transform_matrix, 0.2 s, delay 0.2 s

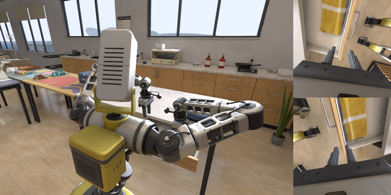R 360 -171 937, 19 1 -98, 98 0 19, 23. L 391 58 995, 9 -2 -100, -100 1 -9, 42. Base. Camera -350 -357 1448, 81 46 -37, 49 -87 1
right matrix: -0.003 0.982 0.189 0.360 1.000 0.002 0.006 -0.171 0.006 0.189 -0.982 0.937; gripper: 0.023
left matrix: -0.008 -0.996 0.086 0.391 -1.000 0.006 -0.018 0.058 0.017 -0.086 -0.996 0.995; gripper: 0.042
base: 0.000 0.000 0.000

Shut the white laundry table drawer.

right matrix: 0.006 0.958 0.288 0.342 1.000 -0.007 0.002 -0.139 0.004 0.288 -0.958 0.895; gripper: 0.014
left matrix: -0.007 -0.996 0.086 0.393 -1.000 0.006 -0.017 0.069 0.016 -0.086 -0.996 1.003
